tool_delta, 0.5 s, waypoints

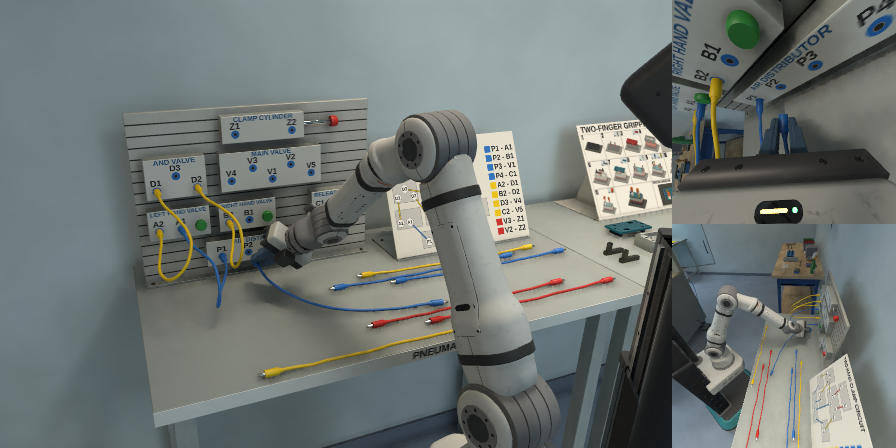R -175 539 1137, -73 56 40, 68 68 28, 12. Base. Camera 606, 0 37 93, 100 0 0

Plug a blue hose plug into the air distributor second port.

R508499509500500500488
